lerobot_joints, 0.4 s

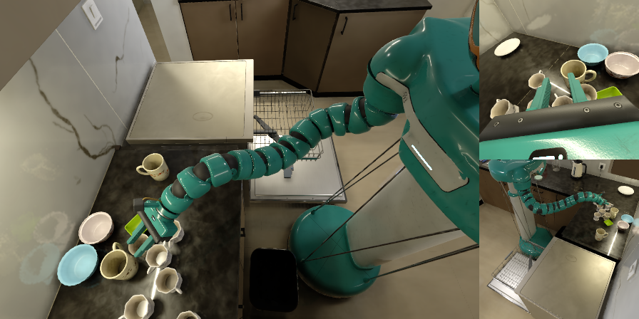R joints 20 22 -33 11 -12 -20 167, 820 210 1028, 66 60 -46, 67 -74 0, 34. Torso joints 582. Camera 494 343 1668, 7 -54 -84, -100 -3 -6
{"j1.pos": 20.0, "j2.pos": 21.8, "j3.pos": -32.7, "j4.pos": 11.5, "j5.pos": -12.3, "j6.pos": -20.3, "j7.pos": 166.5, "grip.pos": 31, "t1.pos": 582.2}

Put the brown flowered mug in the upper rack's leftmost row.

{"j1.pos": 19.9, "j2.pos": 22.2, "j3.pos": -32.6, "j4.pos": 11.6, "j5.pos": -11.9, "j6.pos": -20.6, "j7.pos": 167.1, "grip.pos": 31, "t1.pos": 540.0}
